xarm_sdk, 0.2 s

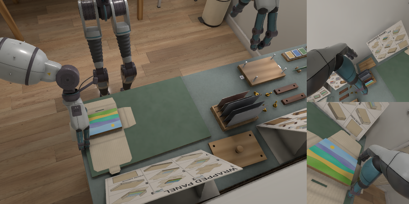R 604 -239 29, 4 -14 -99, 100 0 4, 119, tips 21 -16 151, 30 130 153, 6 130 154. L 612 335 483, 0 0 -100, -100 0 0, 119, tips 21 14 152, 30 -130 154, 6 -130 154. Base. Camera 1029 -133 940, -46 22 -86, 30 95 8
right.set_servo_cartesian([603.7, -239.1, 29.1, 177.9, 8.1, 89.9])
right.set_gripper_position(850)
right.move_thumb(20.9, -16.2, 150.8)
right.move_index(30.0, 129.7, 153.5)
right.move_middle(5.9, 130.1, 154.1)
left.set_servo_cartesian([611.6, 335.3, 483.3, 179.8, 0.0, -90.1])
left.set_gripper_position(850)
left.move_thumb(21.4, 13.5, 151.9)
left.move_index(29.9, -129.6, 153.6)
left.move_middle(5.8, -130.1, 154.5)
base.move(0.0, 0.0, 0.0)

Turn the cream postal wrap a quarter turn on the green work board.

right.set_servo_cartesian([621.0, -231.4, 28.1, 177.2, 8.1, 96.3])
right.move_thumb(23.9, -11.2, 151.8)
right.move_index(29.9, 129.2, 153.7)
right.move_middle(5.9, 130.2, 154.1)
left.set_servo_cartesian([612.2, 335.2, 483.3, 179.8, 0.0, -90.1])
base.move(0.0, -0.1, 0.0)
